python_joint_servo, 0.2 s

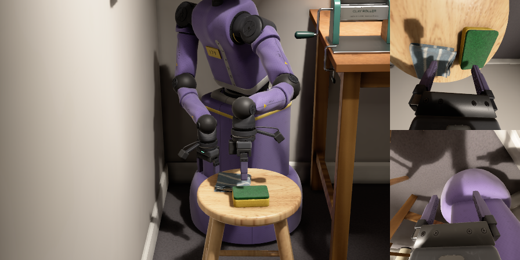R joints 41 -6 -76 66 18 -78 71, 272 86 331, -1 0 -100, 0 -100 0, 68. L joints 47 55 -14 75 48 -88 131, 438 418 512, 13 13 -98, 69 70 18, 68. Torso joints 25. Camera 1545 1502 1302, -60 -70 -39, -75 66 -3
right.servo_j([0.719, -0.106, -1.326, 1.156, 0.321, -1.358, 1.245])
right.gripper.move(0.068)
left.servo_j([0.816, 0.956, -0.237, 1.308, 0.845, -1.527, 2.279])
left.gripper.move(0.068)
torso.move(0.025)

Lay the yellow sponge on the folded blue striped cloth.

left.servo_j([0.940, 0.930, -0.266, 1.100, 0.816, -1.489, 2.165])
